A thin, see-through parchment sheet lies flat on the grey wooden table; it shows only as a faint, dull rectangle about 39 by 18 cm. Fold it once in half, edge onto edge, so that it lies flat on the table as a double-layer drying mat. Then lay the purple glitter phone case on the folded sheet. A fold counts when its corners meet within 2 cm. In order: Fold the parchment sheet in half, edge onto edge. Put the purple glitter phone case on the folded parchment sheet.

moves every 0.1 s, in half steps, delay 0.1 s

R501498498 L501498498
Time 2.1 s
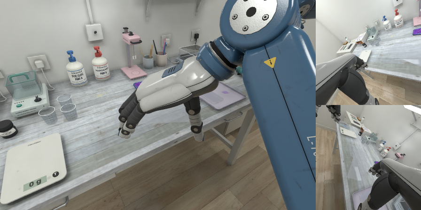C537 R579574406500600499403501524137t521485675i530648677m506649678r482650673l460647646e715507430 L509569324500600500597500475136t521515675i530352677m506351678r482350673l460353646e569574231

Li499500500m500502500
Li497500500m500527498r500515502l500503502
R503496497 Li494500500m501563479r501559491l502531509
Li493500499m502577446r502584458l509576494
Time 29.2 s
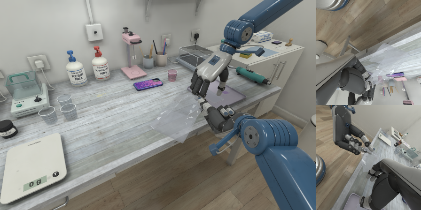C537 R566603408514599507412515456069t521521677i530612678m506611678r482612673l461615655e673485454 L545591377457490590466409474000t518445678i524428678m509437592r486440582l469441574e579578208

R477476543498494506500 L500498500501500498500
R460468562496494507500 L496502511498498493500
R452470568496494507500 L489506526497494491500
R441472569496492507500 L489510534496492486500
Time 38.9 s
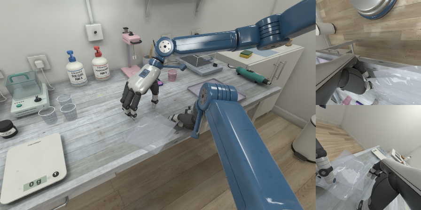C537 R489612396492599492431489428098t523506676i529625678m506624678r482625673l461624655e620539429 L522617383432547556435426482000t519446678i524428678m509437592r486440582l469441574e555564239

R480490478482486517500t499494500i500508500m500508500r500508500l500507498
R482492473482484515500i500505500m500505500l500506498
R483494469484484511500l500505498
R484496467487486508500r500501500l499504499
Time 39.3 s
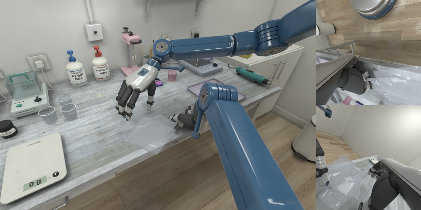C537 R484610391482596478441471424114t521499676i530634678m506634678r482634673l461633653e618544424 L522617382432547556435426482000t519446678i524428678m509437592r486440582l469441574e555564239

R487498464492486504500
R492500461497486501500
R496502461500490500500
R501504460
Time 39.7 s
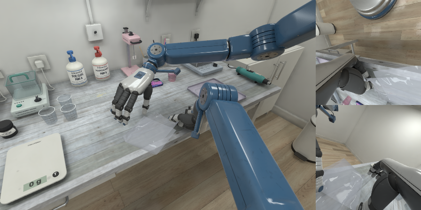C537 R482610383482594471450466420114t521499676i530634678m506634678r482635673l461634652e612546419 L522617383432547556435426482000t519446678i524428678m509437592r486440582l469441574e555564239

R503500465
R508500469
R512500477
R515502482e506502502
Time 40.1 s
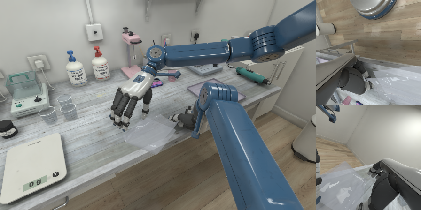C537 R482611377482594471451466420114t521499676i530634678m506634678r482635673l461634652e612548418 L522617383432547556435426482000t519446678i524428678m509437592r486440582l469441574e555564239

R512502489
R507504492
R504506495
R503510497
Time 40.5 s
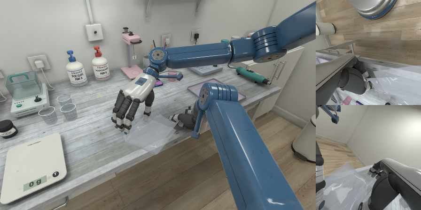C537 R484612375482594471451466420114t521499676i530634678m506634678r482635673l461634652e614548418 L522617383432547556435426482000t519446678i524428678m509437592r486440582l469441574e555565239

R503512497
hold
L497496495
L492494491502498501500e482488496
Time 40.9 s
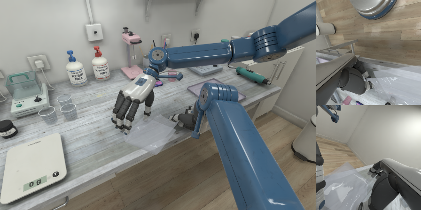C537 R484613375483595472450467420113t521500676i530634678m506634678r482635673l461634652e613548418 L522616382432547556435426482000t519446678i524428678m509437592r486440582l469441574e555564239

Rt500498500 L489490484501498503500e467480487
L484486478503498505500e468482481
L482488473503496503500e482492477
L479490474503496503500
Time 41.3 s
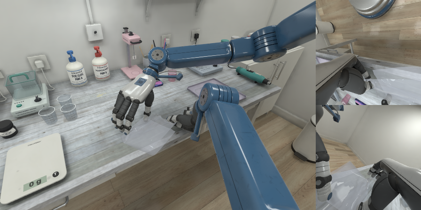C537 R484613375483595472450468419113t521500677i530634678m506634678r482635673l461634652e613548418 L519615379430545555437425480000t519446678i524428678m509437592r486440582l469441574e551562236

L479496474503496503500
L479502474504496506500
Rt500498500 L483508475504496506500
L486510478
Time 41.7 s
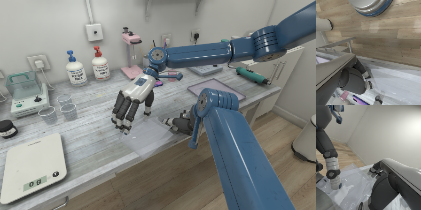C537 R484613375483595472450468419113t521500677i530634678m506634678r482635673l461634652e613548418 L515614374427542554439424476000t519446678i524428678m509437592r486440582l469441574e550562230

Rt501497500 L492506487501498503500
hold
hold
L501498498
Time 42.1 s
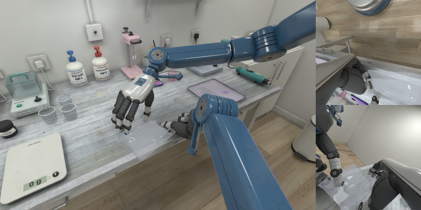C537 R484613375483595472450468419113t521500677i530634678m506634678r482635673l461634652e613548418 L513616372426540553441423475000t519446678i524428678m509437592r486440582l469441574e551563227

Rt500496500
Rm500501500l500503499
R506508496497494503500t500491499i500504500m500504500r500504500l500505498 L497498497
R507508492497486503500t500487499i500507500m500507500r500507500l500507497 L494500498
R508508490497482501500t500486498 L490500499
R510508489498480499500t500486497 L492500499
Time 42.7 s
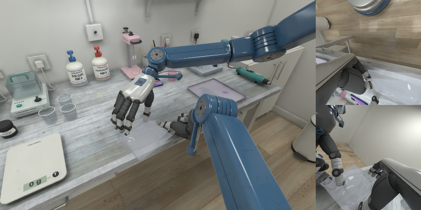C537 R484612374484595472454467417119t522498678i530638678m506638678r482639673l461639650e612548418 L512616372426540553441423475000t519446678i524428678m509437592r486440582l469441574e551563227

R512510489501478498500t500488497 L492498497
R511512487505478497500 L496498499
R508516488512484496500
R504516489515492494500
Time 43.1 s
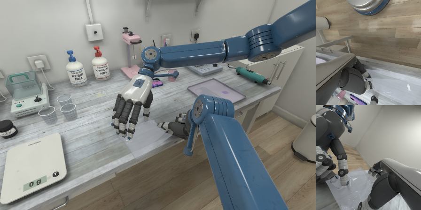C537 R486613372489596473466471411132t522488676i530641678m506641678r482642673l461641649e606546416 L511616372426540553441423475000t519446678i524428678m509437592r486440582l469441574e550563227

R503516491515496494500t500497499 L501498498
R501516492515498494500t500503501i500498500m500499500r500499500
R503514492515500494500t500513503i500495501m500497500r500495500l500498501
R500514494514500496500t500520504i500492501m500495500r500494500l500495502
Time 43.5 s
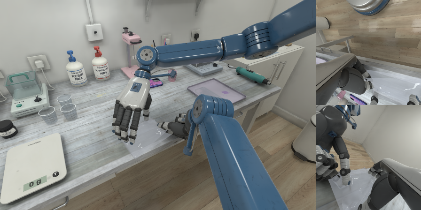C537 R486616370495599484469484406135t521485675i530641678m506641678r482642673l461641649e602544416 L510616372426540553441423475000t519446678i524428678m509437592r486440582l469441574e550563227

R500512494511500498500t501519504
R502512494511500498500t501512502m500497501r500496500l500496502
R503512492509500497500t501504500i500499500
R502512494505500497500t501500499i500502499r500497500
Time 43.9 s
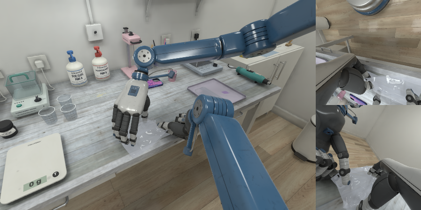C537 R486617371498600496468495405114t520499679i530633679m506636678r482636673l461636651e600542416 L510616372426540553441423475000t519446678i524428678m509437592r486440582l469441574e550563227

R502510494503500499500t501498499l500498501
R503510497503500499500r500497500l500498501
Rm500499500r500497500l500498501
hold
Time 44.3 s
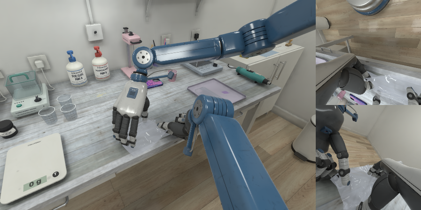C537 R486618370499600499468499405117t521497677i530635678m506635678r482632673l461634653e599542416 L510616372426540553441423475000t519446678i524428678m509437592r486440582l469441574e550563227

Rt500499500
Rl500499500
hold
L501498498
hold
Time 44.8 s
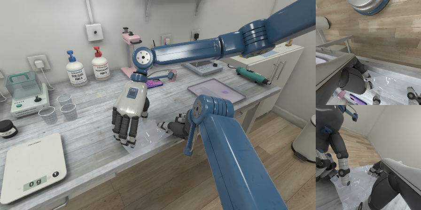C537 R486618370499600499468499405118t521496677i530635678m506634677r482632673l461632653e599542416 L510616372426540553441423475000t519446678i524428678m509437592r486440582l469441574e550563227

hold
R505496497t501504500i500498500
R504484499t501517501i500491501m500496500
R500464506503500499500t502532501i500484501m500491500
R496444518t502543498i499477501m500487500r500497500l500499501e490474518
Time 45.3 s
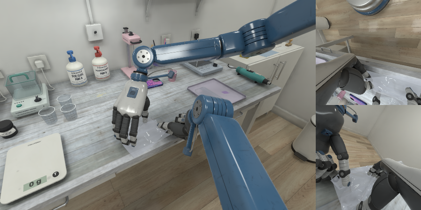C537 R486617370500600499468499405104t522506678i530629679m506632678r482631673l461632653e599542416 L510616372426540553441423475000t519446678i524428678m509437592r486440582l469441574e550563227

R495440534500510500500t502536495i499479499m500486499r500494500l500495502
R493446546500520500500t501527492i500477496m500479498r500491500l500492502
R492456556500528500500t500515494i500480496m500477498r500489500l500490501
R490464562500532500500t498475503i501507500m500496501r500487500l499490500
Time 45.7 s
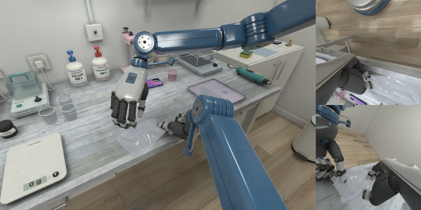C537 R485606378500600500460500409034t524550672i529600677m506611676r482623673l461625655e600537422 L510616372426540553441423475000t519446678i524428678m509437592r486440582l469441574e550563227

R491474558500532500500t498466505i501518502m500508502r500494500l500496500
R495484534500520500500t498467504i501521502m500515502r500501500l500502500
Rt499482501i500514501m500512501r500508500l501503501
Rt500487500i500511500m500511500r500510500l501505501
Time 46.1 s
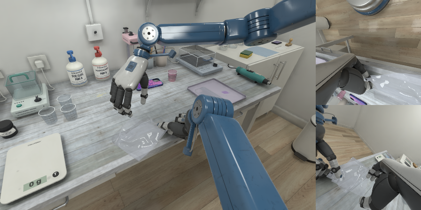C537 R483601388500600500444500417076t521518676i530615678m506616678r482617673l461621655e605534426 L510616372426540553441423475000t519446678i524428678m509437592r486440582l469441574e550563227

R501496496500500500500t500490500i500510500m500510500r500510500l501505500
Rr500506500
Rt500497500l500505498
R503498499t500504500i500499500m500499500r500499500l499502499
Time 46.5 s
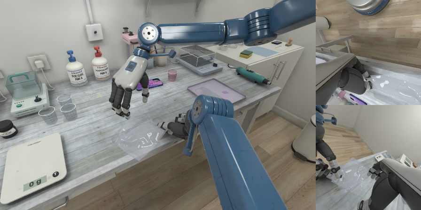C537 R483601388500600499444500417099t521507676i530627678m506627678r482627673l462627655e605534426 L510616372426540553441423475000t519446678i524428678m509437592r486440582l469441574e550563227

Rt500515500i500485500m500486500r499484500l493502500
Rm498492503r496488502l497484504
Ri500488500m499483497r496483499l498484504
Rm501483496r499483497l498483503
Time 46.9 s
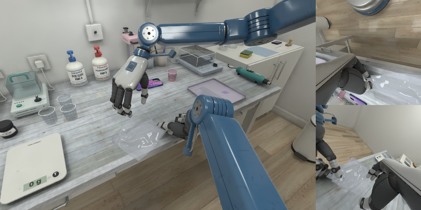C537 R483601388500600499444500417075t521520677i530613678m505617680r480615674l458616658e605534426 L510616372426540553441423475000t519446678i524428678m509437592r486440582l469441574e550563227

Rm502483496r501483497l500483501
Rm501484495r502484496l500484501
Rm500484494r502484495l503484500
Rm500485494r502485494l504485499
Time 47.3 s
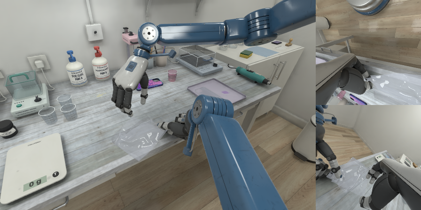C537 R483601388500600499444500417060t521522677i530611678m506595673r480593669l458595660e605534426 L510616372426540553441423475000t519446678i524428678m509437592r486440582l469441574e550563227

Rm501485493r502485494l505486498
Rm501486492r502486493l506486497
Rm501486491r502486492l506486496
Rm500487491r502487492l505487496
